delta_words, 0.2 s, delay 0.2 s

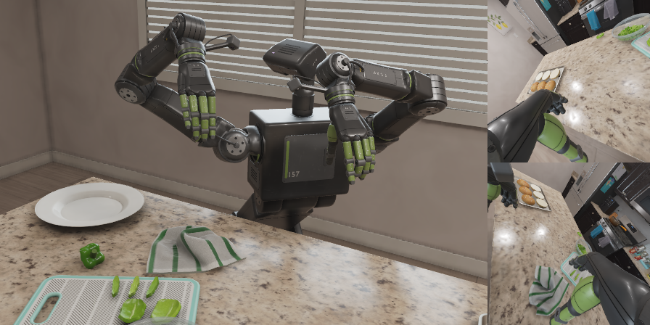R -80 302 1061, 0 100 0, 26 0 -96, 96, tips 15 -12 123, 21 106 124, 4 106 125, -13 107 122, -28 104 102. L 220 377 1016, 0 100 0, -27 0 96, 91, tips 15 12 123, 19 -106 124, 4 -82 122, -13 -88 122, -28 -97 106. Camera 571, 1 34 94, 100 -3 0

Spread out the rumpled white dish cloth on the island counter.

R right 0 tipaway 0 L right 0 tipaway 0 close 19i497500500m502539457r503549448l506559456
